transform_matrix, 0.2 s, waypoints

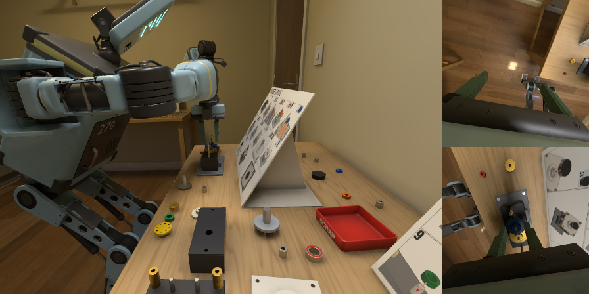R 485 -41 100, 0 0 -100, 100 0 0, 36. L 448 363 248, 0 0 -100, 0 -100 0, 110. Base. Camera 570 -757 297, -6 95 -30, 100 5 -5
right matrix: -0.001 1.000 0.000 0.485 1.000 0.001 -0.001 -0.041 -0.001 0.000 -1.000 0.100; gripper: 0.036
left matrix: 1.000 -0.001 -0.001 0.448 -0.001 -1.000 -0.001 0.363 -0.001 0.001 -1.000 0.248; gripper: 0.110
base: 0.000 0.000 0.000

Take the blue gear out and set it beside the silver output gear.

right matrix: -0.001 1.000 0.001 0.485 1.000 0.001 0.000 -0.041 0.000 0.001 -1.000 0.100
left matrix: 1.000 0.000 -0.001 0.448 0.000 -1.000 -0.001 0.363 -0.001 0.001 -1.000 0.248
base: 0.000 0.000 -0.001
